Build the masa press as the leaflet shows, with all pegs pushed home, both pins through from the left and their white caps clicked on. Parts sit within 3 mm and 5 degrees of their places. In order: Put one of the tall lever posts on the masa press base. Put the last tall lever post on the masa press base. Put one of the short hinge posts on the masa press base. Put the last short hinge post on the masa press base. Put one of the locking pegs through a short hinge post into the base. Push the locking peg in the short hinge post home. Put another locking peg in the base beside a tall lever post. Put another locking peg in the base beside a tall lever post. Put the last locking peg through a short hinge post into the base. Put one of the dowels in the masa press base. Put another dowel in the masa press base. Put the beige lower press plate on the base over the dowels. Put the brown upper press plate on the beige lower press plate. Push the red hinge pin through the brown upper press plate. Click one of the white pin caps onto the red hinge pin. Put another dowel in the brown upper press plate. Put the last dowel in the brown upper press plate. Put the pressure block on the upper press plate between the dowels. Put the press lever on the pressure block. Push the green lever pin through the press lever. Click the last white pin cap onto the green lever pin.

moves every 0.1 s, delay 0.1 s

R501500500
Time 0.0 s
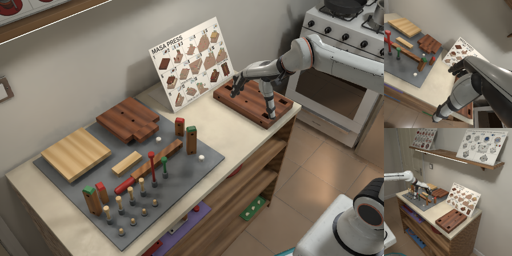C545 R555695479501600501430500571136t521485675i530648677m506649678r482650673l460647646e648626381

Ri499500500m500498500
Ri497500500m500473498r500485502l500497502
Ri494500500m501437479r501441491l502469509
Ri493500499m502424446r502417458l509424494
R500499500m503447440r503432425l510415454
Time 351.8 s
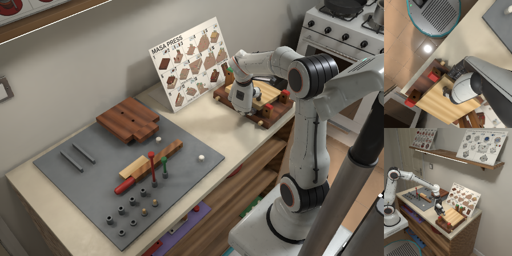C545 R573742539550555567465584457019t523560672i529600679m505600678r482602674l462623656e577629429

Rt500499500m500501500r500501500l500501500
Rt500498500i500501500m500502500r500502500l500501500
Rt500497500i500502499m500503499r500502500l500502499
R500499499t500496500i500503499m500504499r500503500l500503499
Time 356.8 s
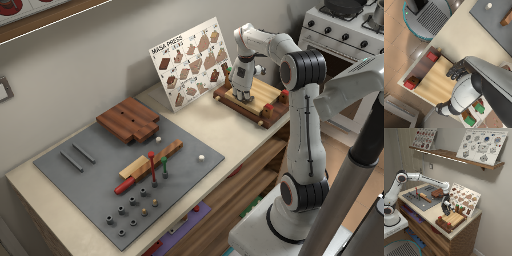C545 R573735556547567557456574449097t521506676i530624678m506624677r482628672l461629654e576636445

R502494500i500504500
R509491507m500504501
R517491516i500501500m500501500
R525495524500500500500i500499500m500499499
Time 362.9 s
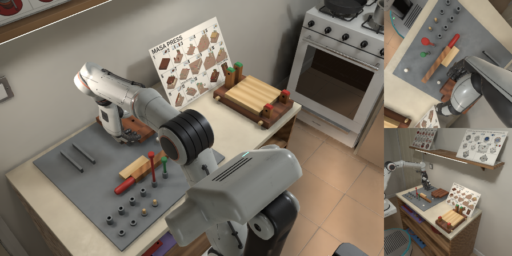C545 R452718477555556562463583458101t521506676i530628678m506628678r482628672l461629654e496638381

B501533500
B501522500
B500512500
hold
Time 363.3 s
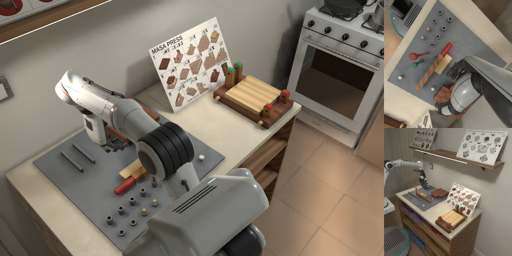C545 R445718470555556562463583458101t521506676i530628678m506628678r482628672l461629654e488638374

hold
hold
hold
hold
hold
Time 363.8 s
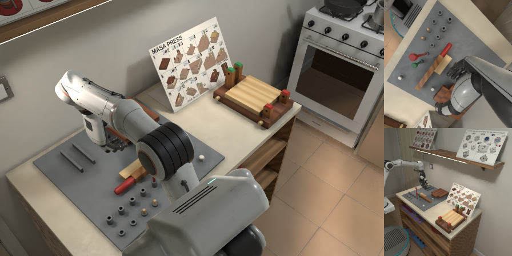C545 R445718470555556562463583458101t521506676i530628678m506628678r482628672l461629654e488638374

hold
Ri500504500l501507497
hold
Rl500507497
Rl499506497
Rl499506497
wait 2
Rl499505498
hold
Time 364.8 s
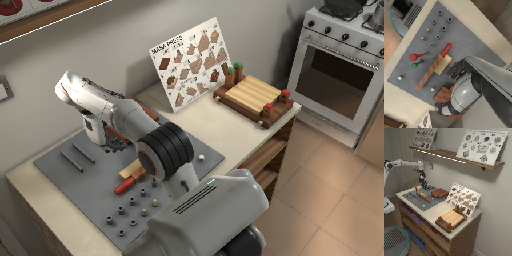C545 R445718470555556562463583458102t521506676i530631678m506628678r482628672l462634652e488638374

Rl499506497
Rl499504498
hold
R500500500
R497501505
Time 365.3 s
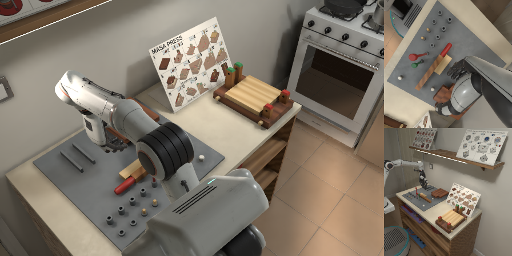C545 R445718470555556562463583458102t521506676i530631678m506628678r482628672l461637651e488638374

R492504512
R487507520500500501500
R484510526499500501500
R481511530
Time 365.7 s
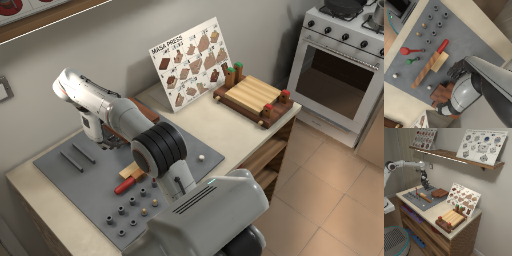C545 R439721478555557561462582457102t521506676i530631678m506628678r482628672l461638651e482645382

R478512533500500501500
R478512533
R479513532500499501500
R484519528
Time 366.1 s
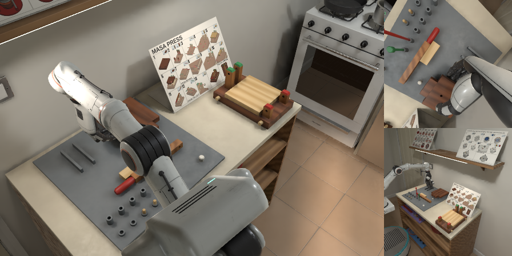C545 R430727492554559560461581456102t521506676i530631678m506628678r482628672l461638651e472663395

R488524524501499501500
R493529518
R497530513
R500526507
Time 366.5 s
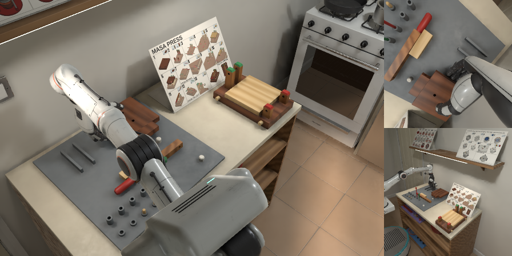C545 R426739500554559560460581456102t521506676i530631678m506628678r482628672l461638651e467677402

R501519503
R500509500
hold
R500499499
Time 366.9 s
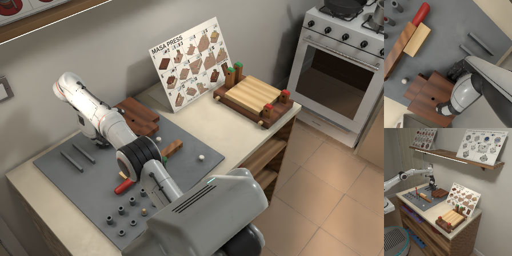C545 R426745501554559561461581457102t521506676i530631678m506628678r482628672l461638651e467678402

hold
Ri500498500r500504500
hold
hold
hold
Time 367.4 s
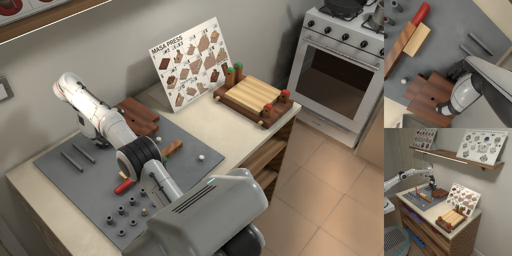C545 R426745501553559561461581456102t521506676i530630678m506628678r482632672l461638651e467678402

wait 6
R502501501500499500500
R504502503500498500500
R505502504
R506501505
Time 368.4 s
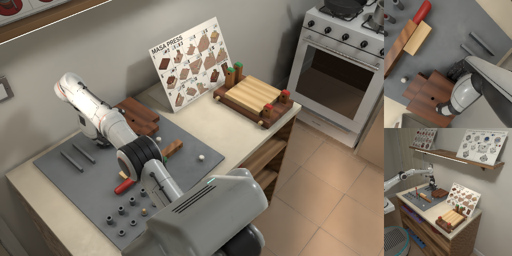C545 R427745503552559562461581456102t521506676i530630678m506628678r482632672l461638651e468678403

R507500505
R508499505501500500500
R505498503504500497500
R501497500507500494500
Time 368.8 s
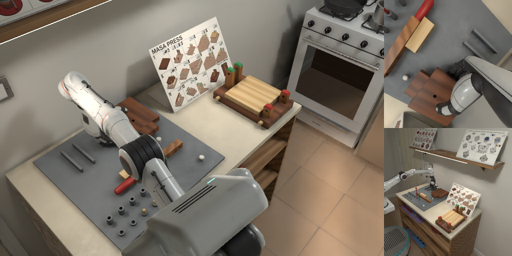C545 R429745505553557563462582457102t521506676i530630678m506628678r482632672l461638651e469677403

R499496498509500492500
R499495498509500492500i501498501
R499496498509500492500i501497501
R501496499509499492500i501495501
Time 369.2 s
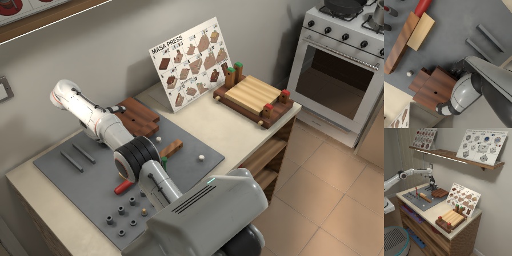C545 R429743505559542569472591468102t521506676i530630678m506628678r482632672l461638651e466676399

R503497502507499494500i500495501m500499500
R506497504505500496500i499496500
R507498506504500497500i498498499
R507498506503500497500i498499499
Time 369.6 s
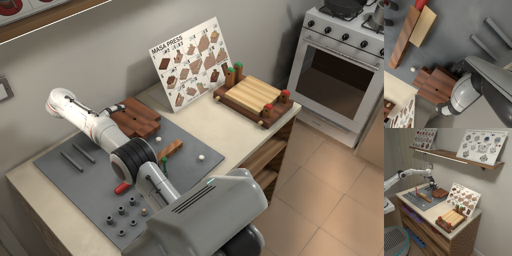C545 R430742506561531573479595476100t521506676i530627678m506628678r482632672l461638651e465675398

R507498506503500497500i498502499
R506498505i499504499
R505499503501500499500i501505500
R504499502501500499500i502501500
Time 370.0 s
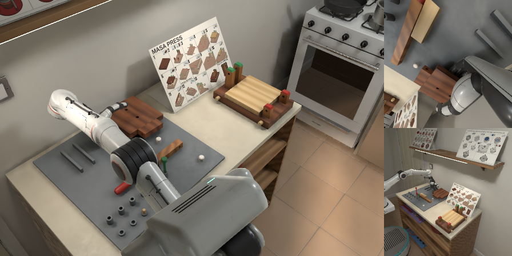C545 R432741509562527573482596479102t521506676i528631677m506628678r482632672l461638651e465676399

Ri501499501
hold
Ri500499500
Ri500499500
hold
R502499500
R502499500501501500500
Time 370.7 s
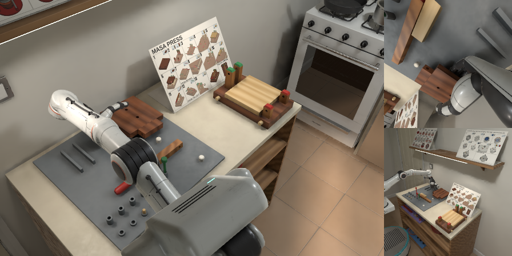C545 R433741509562527574483596480102t521506676i529630678m506628678r482632672l461638651e465676399

R502499501
R502500501
R503499501
hold
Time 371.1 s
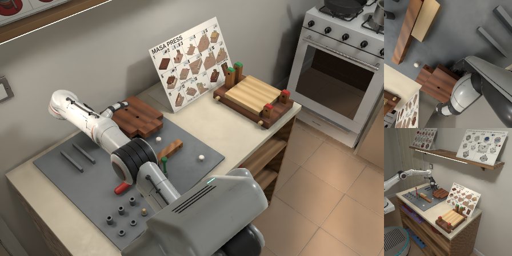C545 R433742510563526573483597480102t521506676i529629678m506628678r482632672l461638651e465677399

R502499501
hold
hold
hold
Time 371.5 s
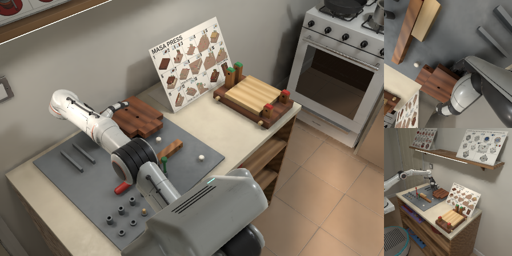C545 R433741510563526573482596480102t521506676i529630678m506628678r482632672l461638651e465677399

Rt500506500i500495500m500500501r500495500l500494503
R502498500
R502498500500500500500t500506500i500499500r500495500l500495502
Rt500505500i500502500r500495500l499501500
R503499501499500501500t500505500m500500499r500495500
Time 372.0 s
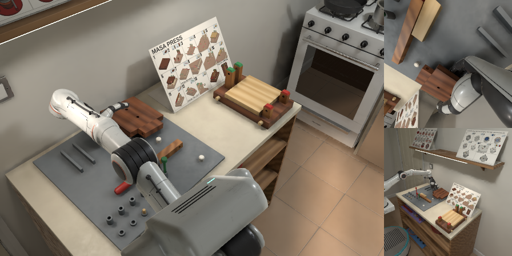C545 R433741510563527573482596480094t521513676i529627678m506629678r482625672l461630654e465677399

R503499501498500502500t500504500r500499500
R503498501498500502500t500504500
R502498501497500502500t500504500l500501499
R502499501497500503500
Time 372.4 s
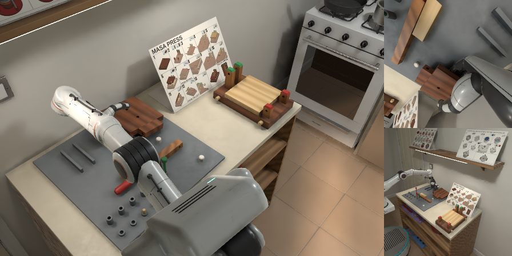C545 R434741510562532572479595476089t522518676i530628678m506629677r482625672l460632653e466677400

R502499501498500503500t500503500l500502499
R502498501498500502500
R502498500498500502500t500502500
R502499500t500502500
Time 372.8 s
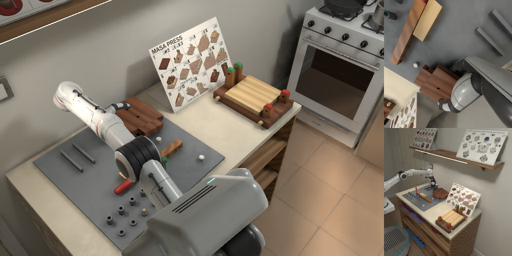C545 R434741511560536571476593472087t522520676i530628678m506629677r482625672l460634652e467677401

hold
R501499500t500502500
hold
hold
hold
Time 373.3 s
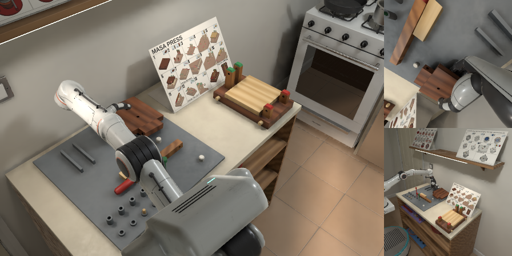C545 R434741511560537571476593472085t522523676i530628678m506629677r482625672l460634652e467677401

Rt500503500i500496501m500498501l501491503
Rt500514498i500490500m500495500r500497500
Rt501525496i500484500m500492500r500496500l500492503
Rt502527494i500484499m500490499r500495500l500496501
R502498500500500500500t501521495i500483499m500489499r500496500
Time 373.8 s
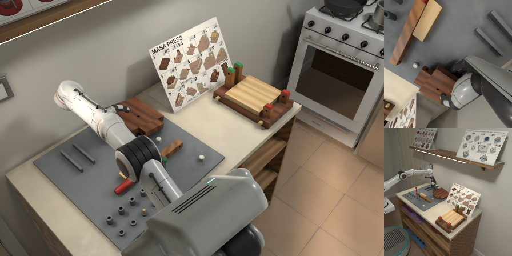C545 R434742511560537571476593472052t523546673i530617678m506621677r482621672l461624655e467677401

Rt501514496i500483498m500489499r500496500
Rt500509498i500484498m500490499r500496500
Rt500507499i500485498m500491500r500496500l500499500
Rt500506499i499487498m500493500r500496500
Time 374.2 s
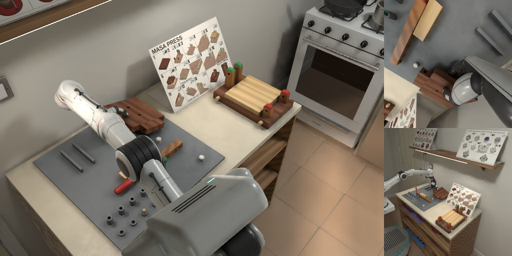C545 R435741511560537571476593472024t524561669i530604677m506608676r482616672l461623655e467677401

Rt500506499i499488498m500494500r500496500
Rt500508499i500487498m500495500r500496500
Rt501508498i500486498m500495500r500496500
Rt501509497m500494499r500496500l500499500
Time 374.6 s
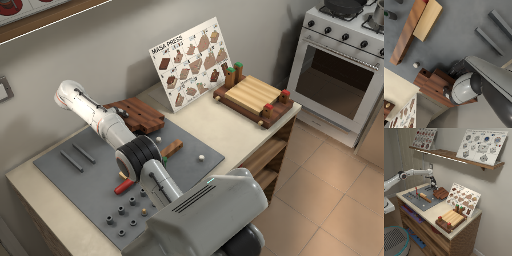C545 R434741511560537571476593472021t523562671i530603678m506604677r482611672l461622655e467677401

Rt501510496i499484497m500493499r500496500
Rt501511496r500496500
Rr500496500
Rt501512495r500496499
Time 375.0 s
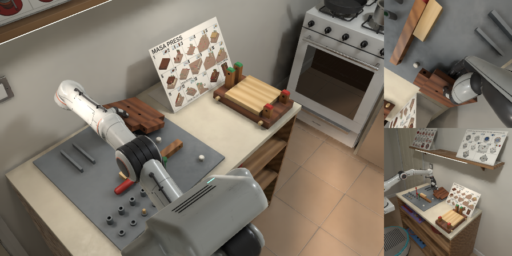C545 R434741511560537571476593472020t523561671i529603678m506603678r482606673l461621655e467677401

Rr500496499
hold
Rr500498500
R501498499
R501497498501500500500t501513495
R501496498502500499500
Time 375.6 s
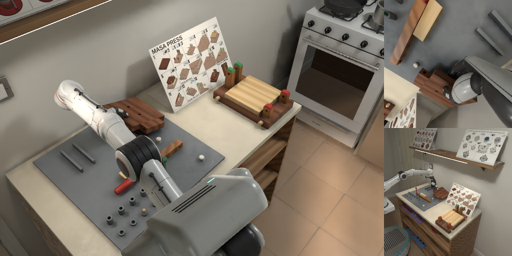C545 R435741511560536571476593472020t523561671i529603678m505603678r482604672l461621655e467676401

R501494499503500498500
R500493499504500497500
R500492498504500496500
R500492498504500496500t502516494i500484497m500493499r500498500
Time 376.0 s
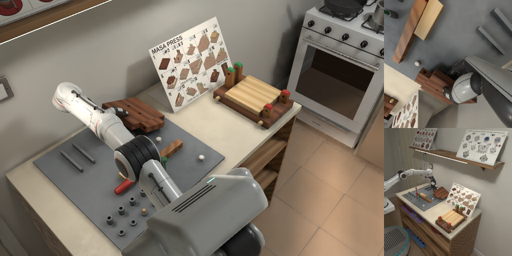C545 R434739511562531573480595477021t523560672i529602678m505603677r482603672l461621655e466676400

R501492499505500496500t502516493m500493498
R501491499505500496500t502517493
R501491498504500497500t502519492
R501491499504500497500
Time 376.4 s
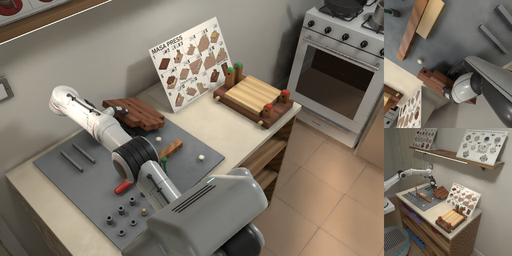C545 R435736511563524574484597482023t523558673i530602678m505603677r482602672l461621655e466675398

R501493499505500496500t502520491
R500494499504501496500
R500495499503501498500
R501496499503500499500
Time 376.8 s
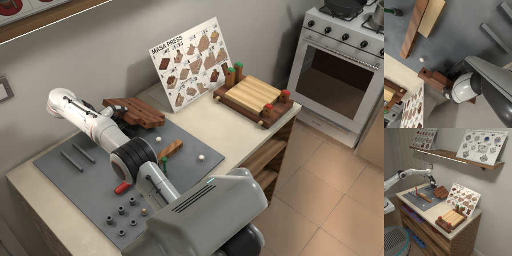C545 R434734511564519574488598486024t523558673i530602678m505603677r482603672l461621655e464675398

hold
Rt503522490r500499500
R500497500
R500497500502500499500
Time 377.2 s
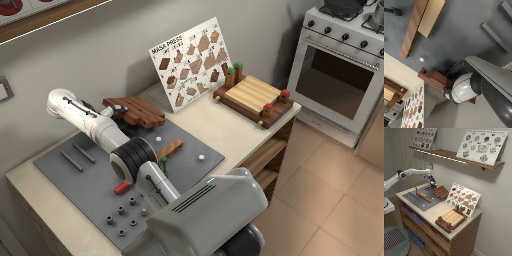C545 R435734511564518575488598487024t523558673i530602678m505603677r482603672l461621655e465675398

hold
hold
R501492498
R502486496
